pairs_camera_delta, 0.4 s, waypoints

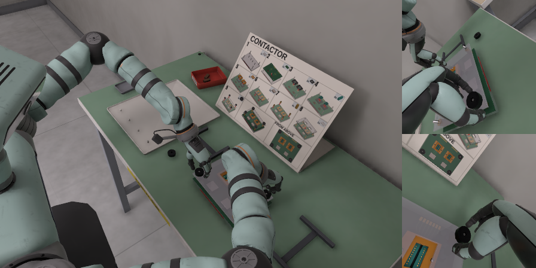R 182 164 868, 1 72 70, 96 -20 20, 22, tips 13 15 104, 12 64 105, 5 37 62. L -5 111 927, 0 71 70, -77 -45 45, 22, tips 13 -15 104, 13 -63 105, 6 -37 62. Base. Camera 1647, 0 -71 -70

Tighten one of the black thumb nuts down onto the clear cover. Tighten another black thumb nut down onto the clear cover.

R: position x=+0 y=+1 z=+0 rotation rx=+0.1 ry=-25.4 rz=-24.5 grip=+1 thumb thumb_x=+0 thumb_y=+0 thumb_z=+0 index index_x=+0 index_y=+1 index_z=+0 middle middle_x=-1 middle_y=+0 middle_z=-1 | L: position x=-1 y=+0 z=-1 rotation rx=+0.0 ry=-25.4 rz=-24.7 grip=+1 thumb thumb_x=+0 thumb_y=+0 thumb_z=+0 index index_x=+0 index_y=+0 index_z=+0 middle middle_x=+0 middle_y=+0 middle_z=+0 | base forward=+0 left=+0 turn_left=+0.0
